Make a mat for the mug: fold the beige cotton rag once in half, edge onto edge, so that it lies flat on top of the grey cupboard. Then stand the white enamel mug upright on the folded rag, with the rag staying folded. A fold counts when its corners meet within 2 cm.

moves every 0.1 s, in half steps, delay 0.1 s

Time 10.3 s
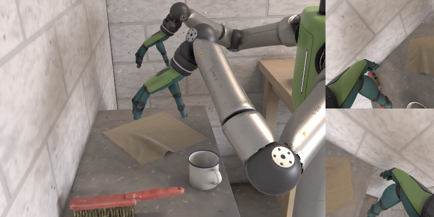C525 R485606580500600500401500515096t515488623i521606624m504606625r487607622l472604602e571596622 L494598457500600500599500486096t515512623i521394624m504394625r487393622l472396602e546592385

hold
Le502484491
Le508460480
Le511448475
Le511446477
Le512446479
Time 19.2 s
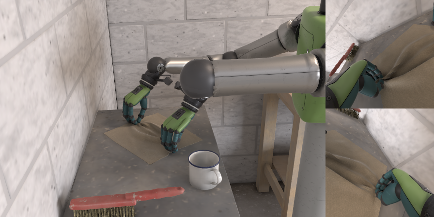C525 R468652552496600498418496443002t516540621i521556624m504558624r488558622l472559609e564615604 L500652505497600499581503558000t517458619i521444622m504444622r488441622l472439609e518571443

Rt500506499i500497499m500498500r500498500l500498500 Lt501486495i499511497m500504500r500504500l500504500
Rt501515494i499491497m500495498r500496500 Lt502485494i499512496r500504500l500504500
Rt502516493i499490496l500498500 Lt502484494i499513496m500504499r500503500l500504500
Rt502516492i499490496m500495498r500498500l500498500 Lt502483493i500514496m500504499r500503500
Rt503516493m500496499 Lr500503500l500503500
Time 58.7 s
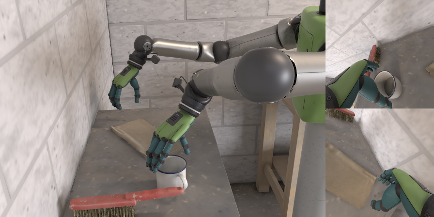C525 R464629559503600503418504443060t515509624i521584625m504585625r487585622l473587609e557601605 L498632454500600500585500552096t515512623i521394624m504394626r488393622l472396602e539552391

R544448570497500505500 L500524502e494522499
R542446571495500505500 L500522502e495526497
R539450565 L500516500e498518498
R535458558497500503500 L500510500
R528468543
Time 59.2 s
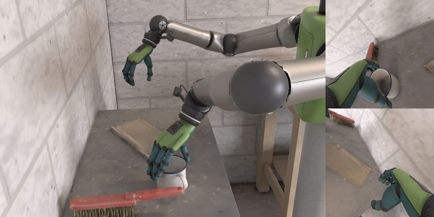C525 R475616575499600500418499443060t515509624i521584625m504585625r487585622l473587609e568598619 L498637455500600500585500552096t515512623i521394624m504394626r488393622l472396602e538556391

R519480529
R507490513500498500500
R501496504
L500500500
Lt500492502i500507502m500502500r500503500l500502501
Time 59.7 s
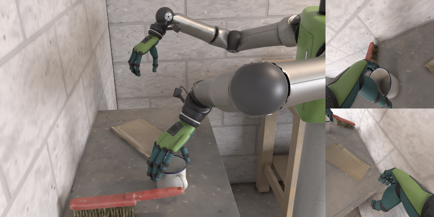C525 R478612581498600499419498442060t515509624i521584625m504585625r487585622l473587609e571597622 L498637455500600500585500552096t515512623i521394624m504394626r488393622l472396602e538556391

Lt500487502i500512502m500508500r500508500l500506503
Lt500484501i500515501m500511500r500511500l500508504
R500500500 Lt500496501i500511500m500511500r500511500
Lt500504500i500495500m500511500r500511500l500505502
Li500493500m500512500r500511500l500507503
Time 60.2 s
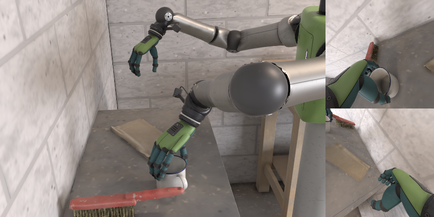C525 R478612581498600499419498442060t515509624i521584625m504585625r487585622l473587609e571597622 L498637455500600500585500552083t515504625i521405626m504407626r488408622l472404607e538556391

Lt500499500i500501500m500499500r500504500l500507503
Lt500488502i500509500l500503501
Lt500479502i500512500m500499499
Lt500479501i499510500m500504499
Lt500484501i499510501m500507500r500503500
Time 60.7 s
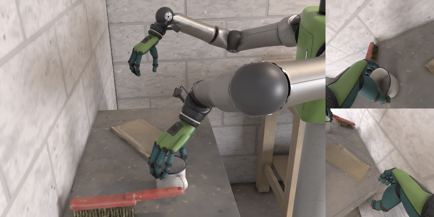C525 R478612581498600499419498442060t515509624i521584625m504585625r487585622l473587609e571597622 L498637455500600500585500552077t515498625i522407625m504406625r488411622l473413610e538556391

L500492500i499511501m501509500l500498499
L500484500i499512501r500504500
L500478500
L500474500t499485501i499510501m500507500
L500480498
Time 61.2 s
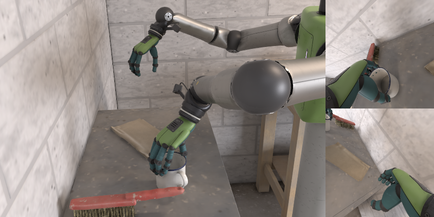C525 R478612581498600499419498442060t515509624i521584625m504585625r487585622l473587609e571597622 L498633455500600500585500552076t515499625i521408626m504408626r487413622l474414610e539555390

L500486498
hold
hold
hold
L494496520
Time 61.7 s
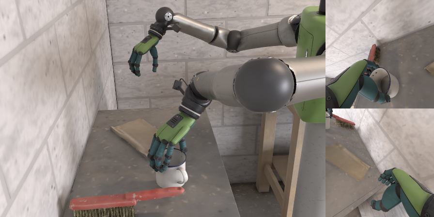C525 R478612581498600499419498442060t515509624i521584625m504585625r487585622l473587609e571597622 L498631454500600500585500552076t515499625i521408626m503407626r487413622l474414610e539554390

L488494539
L482492559e463488555
L479490572e458486571
L475490583e454490582
L474494589e457496585
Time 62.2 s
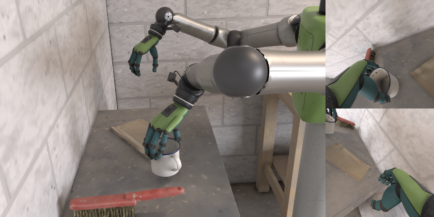C525 R478612581498600499419498442060t515509624i521584625m504585625r487585622l473587609e571597622 L493629471500600500585500552076t515499625i521408626m503407626r487413622l474414610e529552406

L473498592e462502588
L471500594e467504591
L473500594e472506590
L473500594500502502500e479510591
L473500592t498485500r501503500e483512590
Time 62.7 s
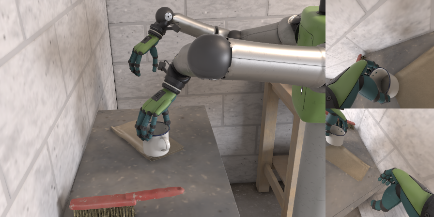C525 R478612581498600499419498442060t515509624i521584625m504585625r487585622l473587609e571597622 L485629497500600500585500552076t515499625i521408626m503408626r487413622l474414610e521553431

L473500592e489514590
L473500592e493516592
L474502589e499518590
L478512576e503522579
L482518559e503524563
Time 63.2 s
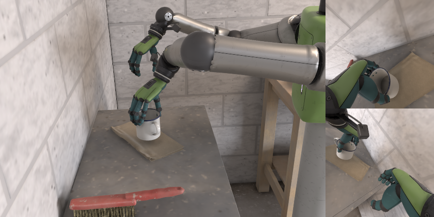C525 R478612581498600499419498442060t515509624i521584625m504585625r487585622l473587609e571597622 L478631521500600500586500552076t514499625i521409626m503408626r488413622l474414610e519558455

L489526535e502522538
L497528513
L500522500
L500512498t500485501m501506499
L500506500
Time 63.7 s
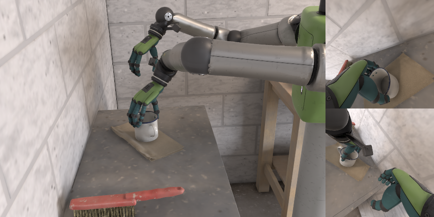C525 R478612581498600499419498442060t515509624i521584625m504585625r487585622l473587609e571597622 L477637526500600500586500552076t514499625i521409626m504408626r488413622l473413610e520562460

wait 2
L500502498t500488501i500507500m500504500r500502500l499498499
Lt500496500i500502500m500501500r500501500l500499500
Lt500501500i500499500m500499500r500499500
Lt500501500i500498500m500499500r500498500l500498499
Lt500501500i500498500m500498500r500497500l500498499
Lt500501500i500498500m500497500r500497500l500497499
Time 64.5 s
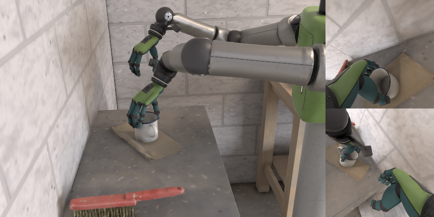C525 R478612581498600499419498442060t515509624i521584625m504585625r487585622l473587609e571597622 L477637526500600500586500552080t514502624i521407626m504407625r487412622l473413610e520563460

Lt500505500i499494500m500493500r500493500l500495498
Lt500510499i499490499m500490500r500489500l499489496
Lt501510498r500489500l499489495
Lt501505499r500491499l499490496
Lt501500500
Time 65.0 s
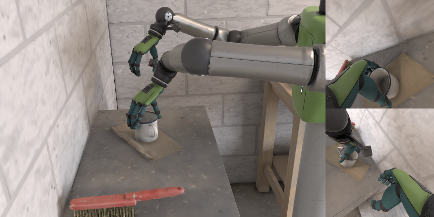C525 R478612581498600499419498442060t515509624i521584625m504585625r487585622l473587609e571597622 L477637526500600500586500552096t515512623i521396625m504396625r487399622l473401605e520563460

Lt500498501
L500498500t500499500i500499500m500498500r500497500l500497498
L500484500l500498499
L500468500
L504450501
